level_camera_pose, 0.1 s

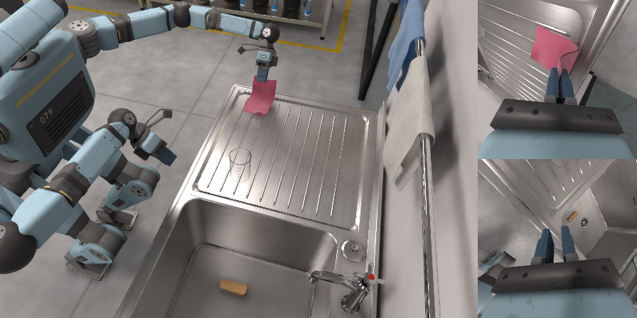R -209 796 675, 61 79 -7, 57 -50 -65, 17. L 95 854 1142, -16 84 -52, 25 54 80, 3. Camera 1831, 0 76 65, 100 0 0
R448699419561579493557450435017 L524714536484584448525554580003

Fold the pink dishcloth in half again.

L523712532489592463527539588000
